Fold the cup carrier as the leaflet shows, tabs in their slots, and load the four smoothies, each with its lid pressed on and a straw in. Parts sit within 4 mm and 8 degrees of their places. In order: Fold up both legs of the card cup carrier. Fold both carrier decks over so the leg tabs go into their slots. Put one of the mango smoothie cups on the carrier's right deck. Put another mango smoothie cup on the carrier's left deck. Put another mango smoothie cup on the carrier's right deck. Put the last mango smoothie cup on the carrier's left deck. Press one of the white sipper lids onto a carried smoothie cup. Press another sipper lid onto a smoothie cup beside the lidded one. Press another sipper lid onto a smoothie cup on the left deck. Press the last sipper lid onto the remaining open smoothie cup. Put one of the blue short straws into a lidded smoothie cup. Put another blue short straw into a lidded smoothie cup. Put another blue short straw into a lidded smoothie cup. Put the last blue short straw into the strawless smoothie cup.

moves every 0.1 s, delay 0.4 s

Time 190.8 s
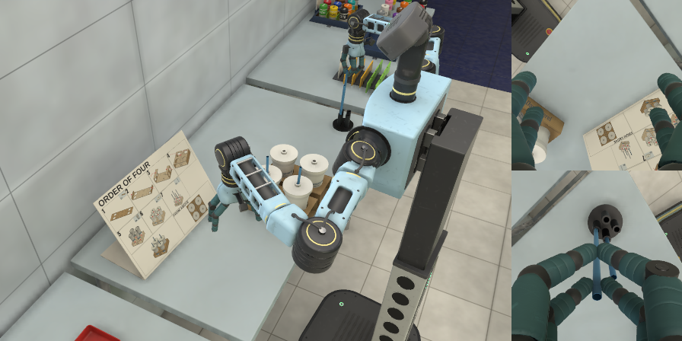C541 R598763710500600500543500410000t518494630i519507630m481511631r481489631e650703653 L488746486500600500405500468105t518560631i519440631m481440631r481561631e533704426

R490484426e523500483
R477487427e510502492
R468490428
R464491430
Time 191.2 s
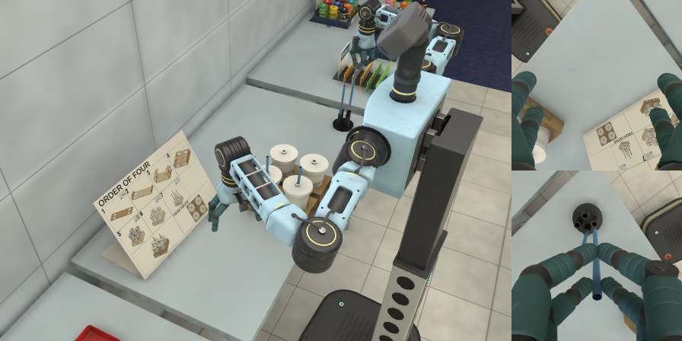C541 R605750696499600501543501410000t518494631i519507630m481511631r481489631e663699646 L488746486500600500405500468105t518560631i519440631m481440631r481561631e533704426

R462491430
R462491430
R462490430
R462491430
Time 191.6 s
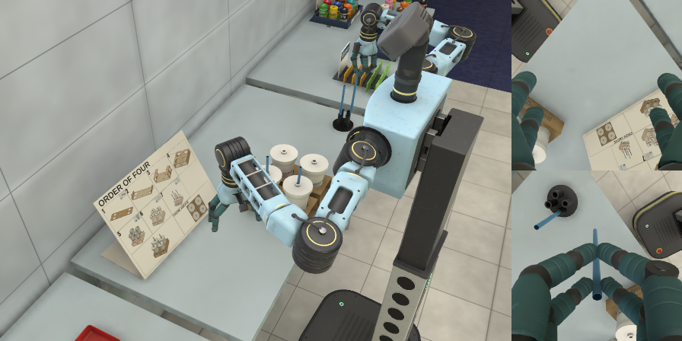C541 R600745674500600501543501410000t518494630i519507630m481511631r481489631e669699641 L488746486500600500405500468105t518560631i519440631m481440631r481561631e533704426

R462491431
R462491431
R461491430
R461491430499499500500e426497520
